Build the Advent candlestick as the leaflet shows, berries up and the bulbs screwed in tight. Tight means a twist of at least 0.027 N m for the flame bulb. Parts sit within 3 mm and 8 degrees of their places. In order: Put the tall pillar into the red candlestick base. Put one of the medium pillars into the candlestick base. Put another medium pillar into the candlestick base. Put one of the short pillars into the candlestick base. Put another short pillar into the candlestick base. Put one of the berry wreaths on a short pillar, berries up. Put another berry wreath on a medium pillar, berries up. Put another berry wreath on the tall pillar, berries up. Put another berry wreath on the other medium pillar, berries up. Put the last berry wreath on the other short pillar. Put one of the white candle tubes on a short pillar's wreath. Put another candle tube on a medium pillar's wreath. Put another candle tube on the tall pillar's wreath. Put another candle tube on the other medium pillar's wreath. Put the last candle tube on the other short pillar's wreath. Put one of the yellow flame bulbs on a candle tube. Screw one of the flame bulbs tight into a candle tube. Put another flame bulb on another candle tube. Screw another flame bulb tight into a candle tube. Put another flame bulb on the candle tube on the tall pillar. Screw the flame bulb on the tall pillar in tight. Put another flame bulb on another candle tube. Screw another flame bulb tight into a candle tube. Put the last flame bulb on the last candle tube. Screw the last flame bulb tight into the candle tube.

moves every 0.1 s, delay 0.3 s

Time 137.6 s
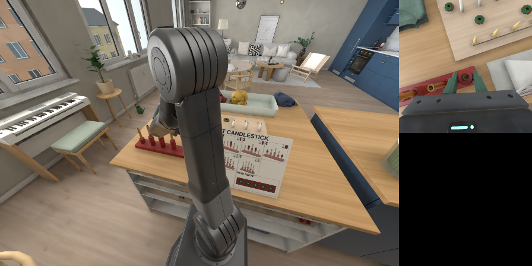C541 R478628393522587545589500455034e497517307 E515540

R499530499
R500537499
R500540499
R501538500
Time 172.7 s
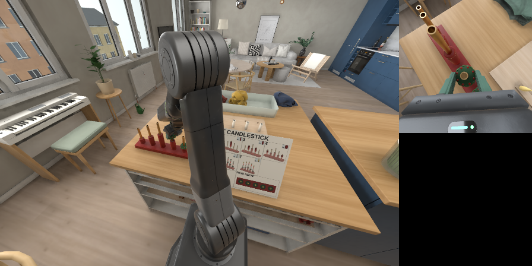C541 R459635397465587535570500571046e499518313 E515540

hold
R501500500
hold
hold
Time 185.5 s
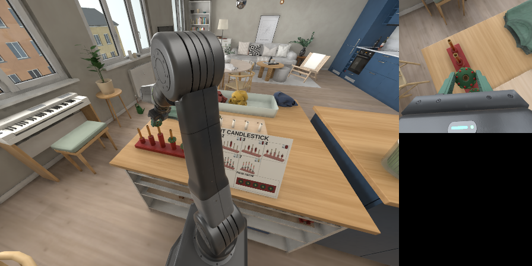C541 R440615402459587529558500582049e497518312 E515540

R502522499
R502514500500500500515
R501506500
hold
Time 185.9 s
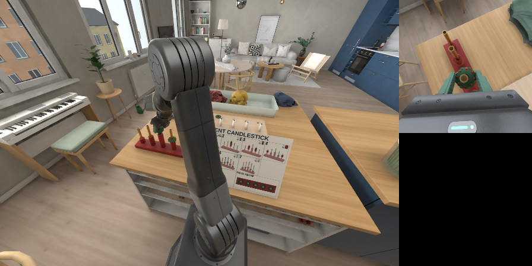C541 R440629402459587529558500582049e492521318 E515540

R501500499
hold
hold
hold
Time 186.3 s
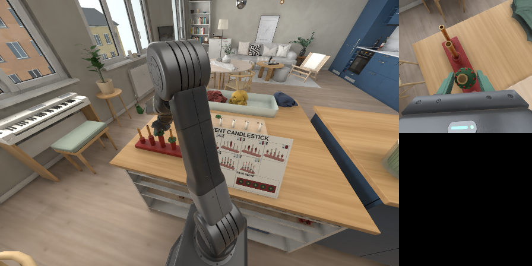C541 R440632402459587528558501582064e492522319 E515540

hold
R501492499
R501485499
R502478499
R502476500
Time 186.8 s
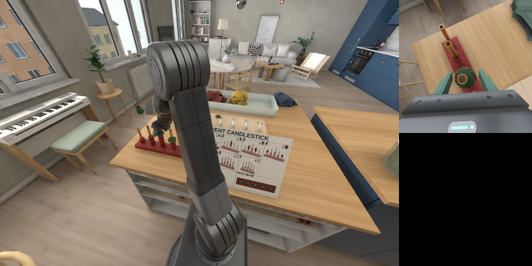C541 R440632402459587528558500581064e492522319 E515540

R501480500
R500487499
R500493499
hold
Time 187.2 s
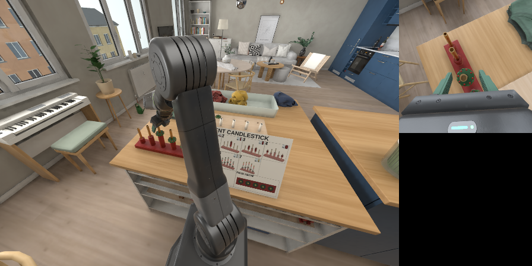C541 R440623402459587529558500581064e494520316 E515540

hold
hold
R501497499
R502491499e500492500
R501483499e500483500
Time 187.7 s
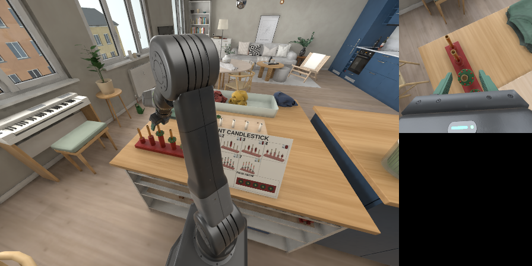C541 R440621402459587528558500582064e495519314 E515540

R501477500e500478499
R501473499e501478498
R501475499e501478498
R501478499e500479500
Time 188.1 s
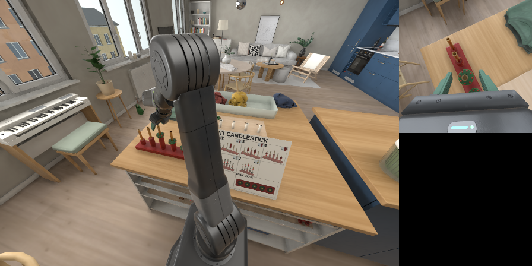C541 R440620402459587528558500581064e496520314 E515540

R501479499e500479500
R501478499e500479500
R501480499e500479500
R501486499e498481503
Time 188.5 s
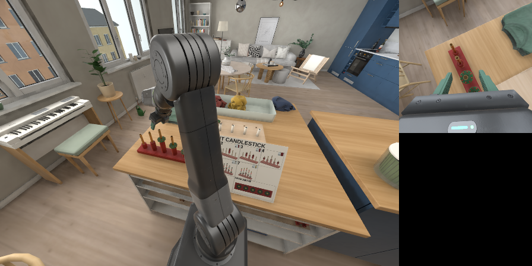C541 R440619402459587528558500582064e496520313 E515540

hold
hold
hold
hold
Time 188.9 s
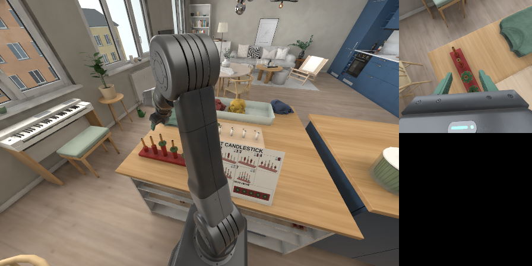C541 R440621402459587529558500582064e495520314 E515540

hold
R506501504501501500500
R512504509501502500500
R520508517500503500500
R527511524500504501500
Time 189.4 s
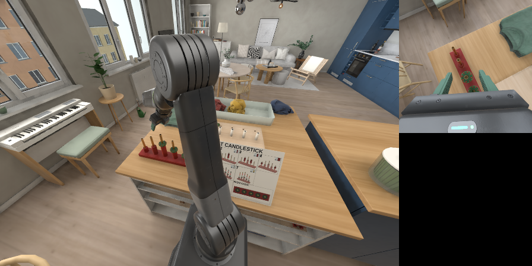C541 R440621402459587528558500582064e495519314 E515540

R535515530501505501500
R539518533501505500500
R540518534501506500500
R539517533501506501500
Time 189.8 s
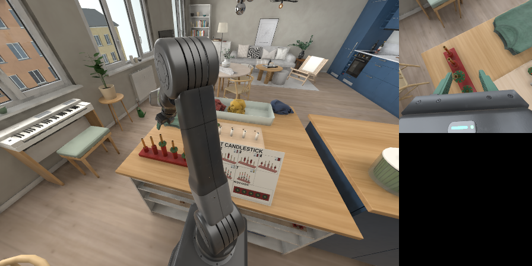C541 R448624410460586531561500579064e496521319 E515540

R538517533501506501500
R537519533501506500500
R537519534501506500500
R537518533501506501500
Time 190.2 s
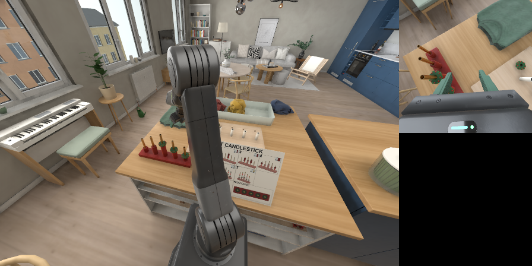C541 R464632424462586535568500574064e499525331 E515540

R539518533501506501500
R539518533501506500500
R539518534501506500500
R539518534501506500500
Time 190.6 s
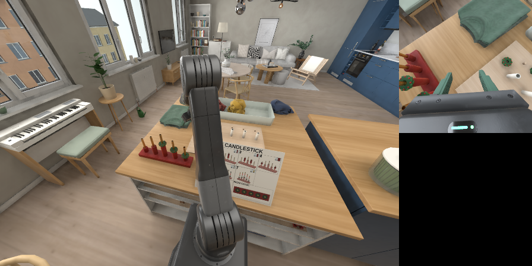C541 R479641440464585538574500568064e503532344 E515540

R540518534501506500500
R540518535501506500500
R539519535501506500500
R537519534501506501500
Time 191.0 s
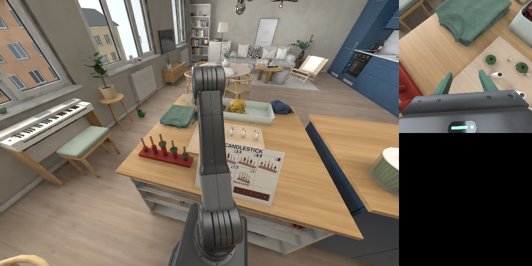C541 R496649455467585542579500561064e509542356 E515540

R536518534502506501500
R537517534502506500500
R537518535501506500500
R537519534501506500500
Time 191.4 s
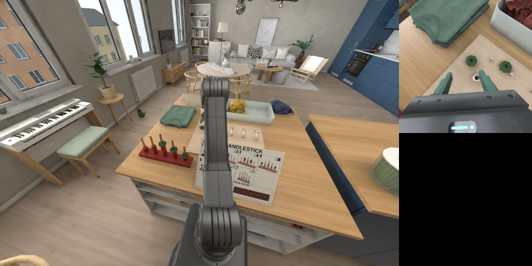C541 R512658470471584545584501554064e516555368 E515540

R535518531501505500500
R531516527502505500500
R525514522502504500500
R519511517501503500500
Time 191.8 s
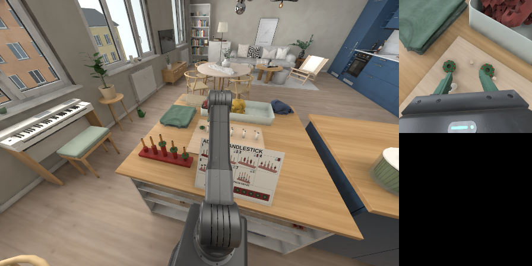C541 R528666486474584548589500546064e523571378 E515540

R514507511
R510504506501502500500
R505502502
hold
